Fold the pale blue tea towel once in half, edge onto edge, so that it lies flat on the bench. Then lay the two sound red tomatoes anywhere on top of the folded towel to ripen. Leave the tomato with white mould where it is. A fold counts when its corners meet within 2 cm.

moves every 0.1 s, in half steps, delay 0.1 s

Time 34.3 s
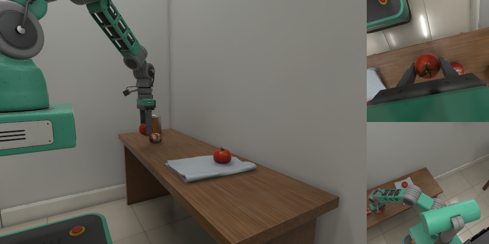C509 R455550489500600500453500589063e424422424

R573502416
R576502411
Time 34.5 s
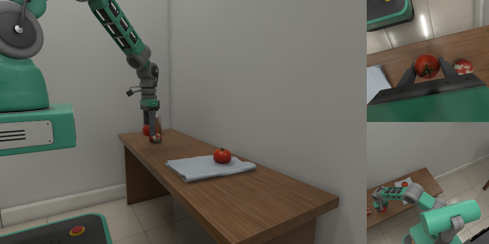C509 R461551482500600500453500589063e427421421

R577502409
R578502410
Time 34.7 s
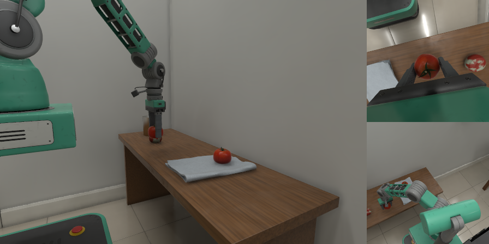C509 R469551473500600500453499589063e430419417

R578502410
R577502412
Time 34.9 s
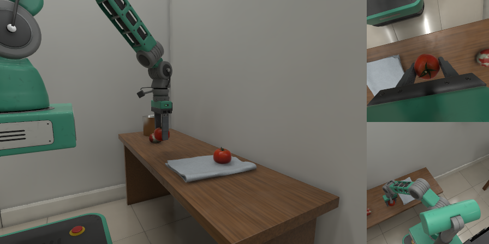C509 R477551464500600501453499589063e433418413

R576504411
R577502409
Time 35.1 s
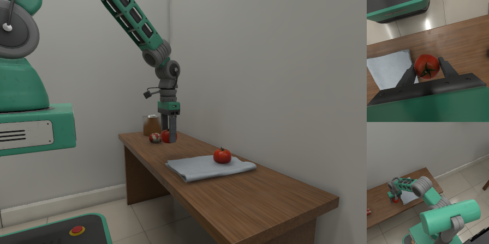C509 R484552455500600501453499588063e437418409

R577504409
R575506412
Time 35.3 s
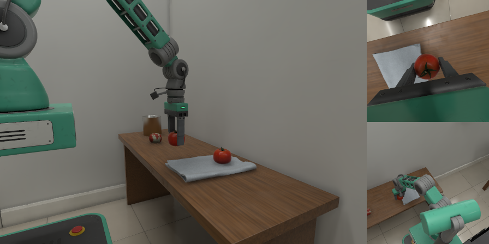C509 R492552446500600501453499588063e440418405

R571522417
R562538428
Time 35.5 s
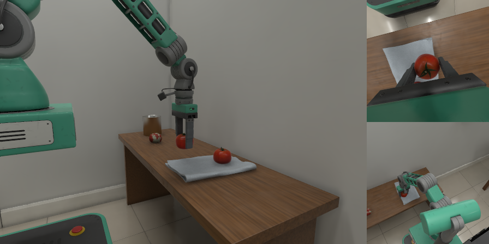C509 R500553437499600500453499589063e444419401

R545552448
R530556467
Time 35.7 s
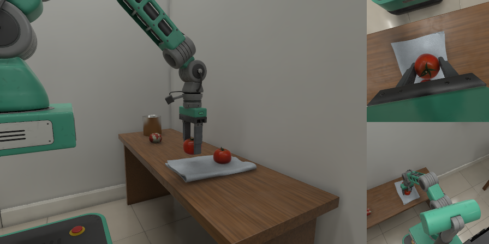C509 R506556430499600500453499588063e448422399

R514548485
R504534493
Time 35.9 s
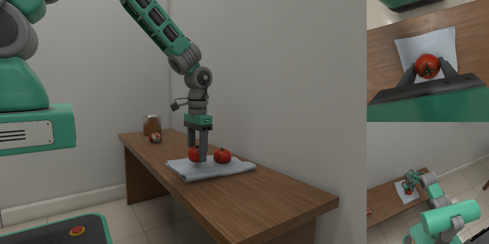C509 R509562426499600500453499589063e452426398

R500516500
R500506500
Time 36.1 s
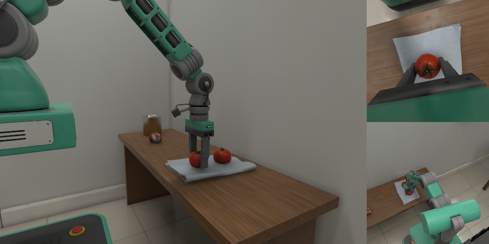C509 R510565426499600500453500588063e454428399

hold
hold
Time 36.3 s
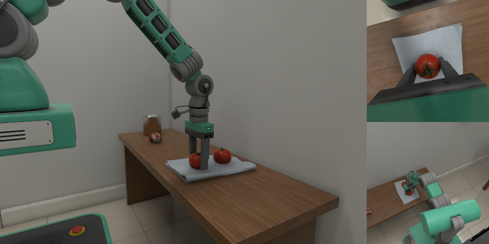C509 R510566426500600500453500589063e454429399

R500500500500500500515
hold
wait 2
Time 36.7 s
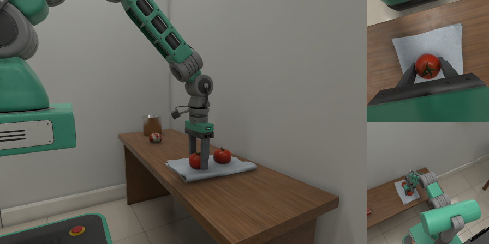C509 R510566426500600500453500589063e454429399

hold
hold
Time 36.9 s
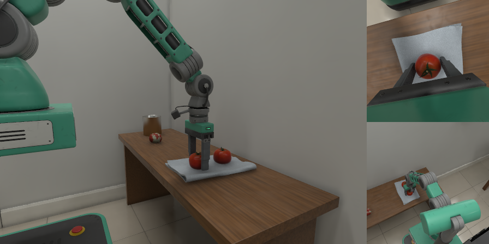C509 R510566426500600500453500589075e454429399

hold
hold
R500484500
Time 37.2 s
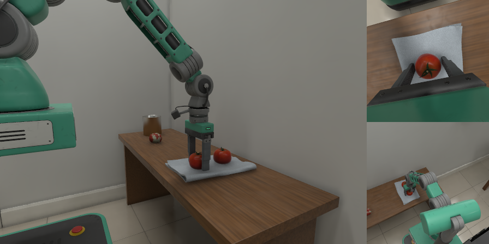C509 R510566426500600500453500589078e454429399

R500466500500500500505
R502442501
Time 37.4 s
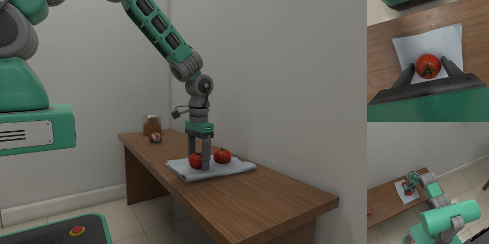C509 R510566426500600500453500589078e454428399

R500428500500500500510
R502412501
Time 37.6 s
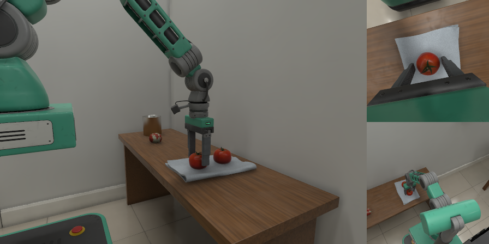C509 R510560426500600500453500589078e452425398

R505408503499500502511
R515404507
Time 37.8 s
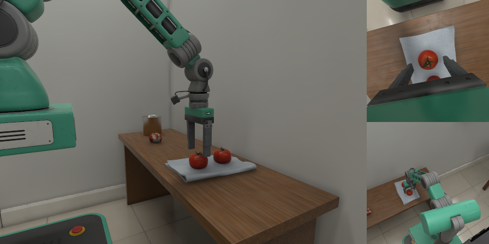C509 R510552426501600500453500589088e448420396

R521404511499500502510
R525408513
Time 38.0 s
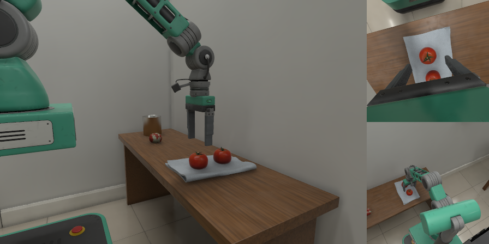C509 R511542426500600500453500589097e445416395

R525414513500500500504
R518434509
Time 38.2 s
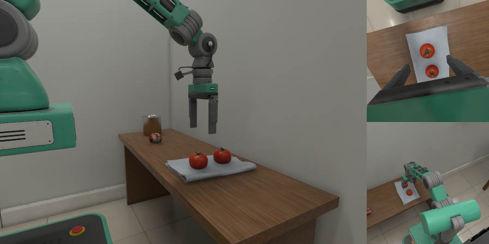C509 R514533428500600500453500589106e444413394

R513452506
R507478504
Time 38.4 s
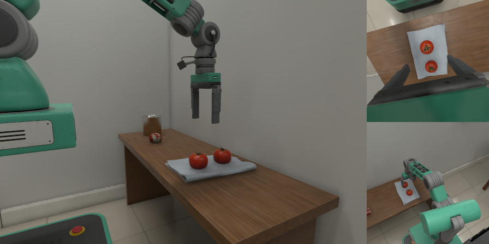C509 R516526429501600500453500589110e442412394

R503492502
hold
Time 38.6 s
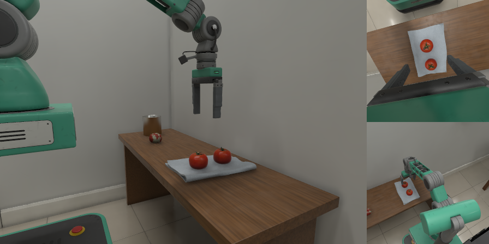C509 R516523429500600500453500589110e442411394

hold
hold
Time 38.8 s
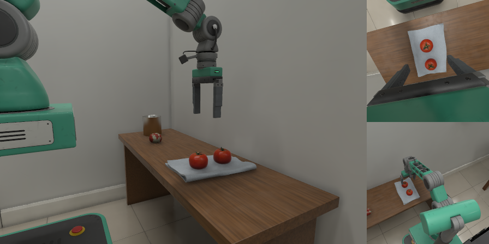C509 R517523429500600500453500589110e442411394

hold
hold
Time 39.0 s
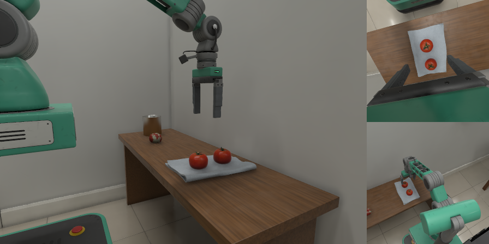C509 R517523429500600500453500589110e442411394

hold
hold
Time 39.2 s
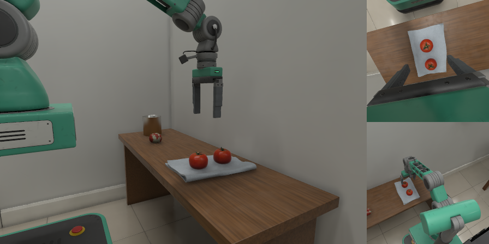C509 R517523429500600500453500589110e442411394

hold
hold
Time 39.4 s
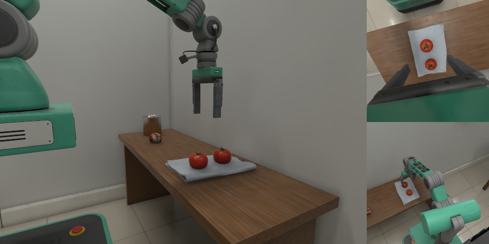C509 R517523429500600500453500589110e442411394

done
